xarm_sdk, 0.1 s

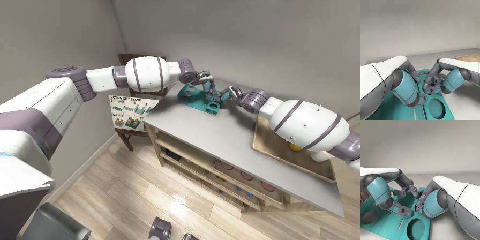R 796 30 875, 4 67 -74, 100 -7 0, 0, tips 21 52 152, 26 66 153, 9 54 88. L 802 61 894, -5 -50 -86, -100 8 1, 27, tips 23 -25 154, 22 -90 155, 9 -54 93. Base. Head 22 52. Camera 207 29 1376, 57 23 -79, 38 -93 0
right.set_servo_cartesian([796.4, 30.0, 875.3, -179.9, -41.9, 86.1])
right.set_gripper_position(0)
right.move_thumb(20.8, 51.9, 152.1)
right.move_index(26.0, 65.6, 153.4)
right.move_middle(8.6, 54.3, 88.5)
left.set_servo_cartesian([802.0, 61.2, 894.5, 179.4, -30.3, -94.1])
left.set_gripper_position(193)
left.move_thumb(22.6, -24.9, 153.7)
left.move_index(22.0, -90.3, 154.6)
left.move_middle(8.9, -54.3, 92.6)
base.move(0.0, 0.0, 0.0)
head.move(22.0, 52.1)

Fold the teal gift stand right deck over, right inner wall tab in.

right.set_servo_cartesian([797.4, 26.6, 880.4, -179.7, -42.0, 85.9])
right.move_thumb(24.6, 77.2, 140.9)
right.move_index(29.3, 42.7, 142.4)
right.move_middle(8.6, 54.2, 84.7)
left.set_servo_cartesian([803.6, 61.8, 894.5, 179.8, -30.2, -94.0])
left.set_gripper_position(189)
left.move_thumb(19.6, -26.0, 153.6)
left.move_index(21.2, -91.3, 155.1)
left.move_middle(8.9, -54.3, 92.7)
base.move(0.0, -0.1, 0.0)
head.move(21.9, 52.0)
